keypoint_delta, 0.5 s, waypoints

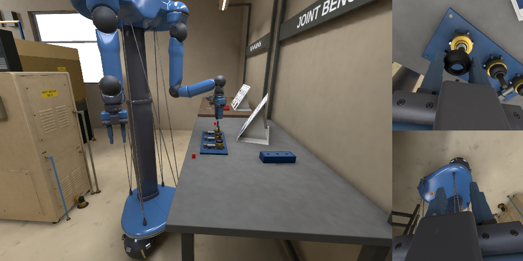R -328 276 710, 0 100 0, -94 0 -35, 38. L 150 286 1173, 0 100 1, 35 1 -94, 41. Base. Camera 424, 0 31 95, 100 0 0

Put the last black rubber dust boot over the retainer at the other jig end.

R500500500 L498505490492499506505500490 B499500500
